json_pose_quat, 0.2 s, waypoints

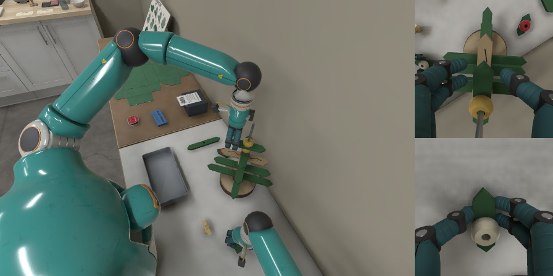R 379 -183 862, -3 5 -100, -65 76 6, 20, tips 0 -18 145, 12 19 146, -12 19 146. L 496 58 1111, -2 -2 -100, 76 64 -3, 39, tips 0 29 145, 12 -28 147, -12 -28 146. Base. Camera 181 -255 1646, 35 52 -78, 85 -53 2
{"right": {"position": [0.379, -0.183, 0.862], "rotation": [0.005, 0.344, -0.939, -0.030], "gripper": 0.020, "thumb": [0.000, -0.018, 0.145], "index": [0.012, 0.019, 0.146], "middle": [-0.012, 0.019, 0.146]}, "left": {"position": [0.496, 0.058, 1.111], "rotation": [0.006, -0.422, -0.907, 0.015], "gripper": 0.039, "thumb": [0.000, 0.029, 0.145], "index": [0.012, -0.028, 0.147], "middle": [-0.012, -0.028, 0.146]}, "base": [0.000, 0.000, 0.000]}

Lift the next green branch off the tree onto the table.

{"right": {"position": [0.379, -0.183, 0.856], "rotation": [0.003, 0.344, -0.939, -0.032], "gripper": 0.006, "thumb": [0.000, -0.016, 0.144], "index": [0.012, 0.017, 0.146], "middle": [-0.012, 0.017, 0.145]}, "left": {"position": [0.504, 0.048, 1.105], "rotation": [0.005, -0.423, -0.906, 0.015], "gripper": 0.031, "thumb": [0.000, 0.025, 0.145], "index": [0.012, -0.023, 0.147], "middle": [-0.012, -0.024, 0.146]}, "base": [-0.001, 0.000, 0.000]}
